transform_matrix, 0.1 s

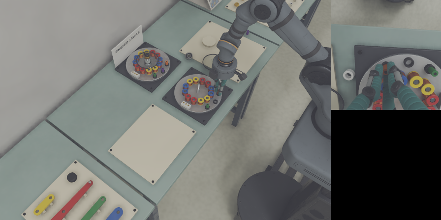R 512 -50 901, 0 0 -100, -72 69 0, 11. Base. Camera 177 755 2035, 35 -42 -84, -79 -61 -2
matrix: -0.693 -0.720 -0.005 0.512 -0.720 0.693 -0.003 -0.050 0.006 0.001 -1.000 0.901; gripper: 0.011
base: 0.000 0.000 0.000

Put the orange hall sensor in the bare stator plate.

matrix: -0.694 -0.720 -0.007 0.511 -0.720 0.694 -0.003 -0.050 0.007 0.003 -1.000 0.897; gripper: 0.026
